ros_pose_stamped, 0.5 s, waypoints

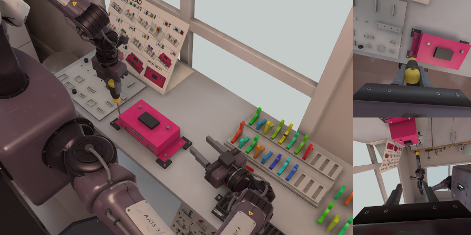R 374 -269 237, 14 99 -6, -99 14 4, 50. L 374 121 193, 0 0 -100, 14 -99 0, 31. Base. Camera -76 -599 1038, 46 44 -77, 69 -73 0
right_pose: {position: {x: 0.3736, y: -0.2693, z: 0.2365}, orientation: {x: -0.465, y: 0.559, z: 0.463, w: 0.508}}
right_gripper: {position: 0.0503}
left_pose: {position: {x: 0.3741, y: 0.1211, z: 0.1928}, orientation: {x: 0.997, y: 0.072, z: -0.001, w: 0.000}}
left_gripper: {position: 0.0309}
base: {forward: 0.0000, left: 0.0000, turn_left: 0.000}

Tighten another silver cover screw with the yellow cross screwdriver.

right_pose: {position: {x: 0.3738, y: -0.2692, z: 0.2368}, orientation: {x: -0.465, y: 0.559, z: 0.463, w: 0.508}}
left_pose: {position: {x: 0.3777, y: 0.1202, z: 0.1924}, orientation: {x: 0.882, y: -0.470, z: -0.002, w: -0.002}}
left_gripper: {position: 0.0001}
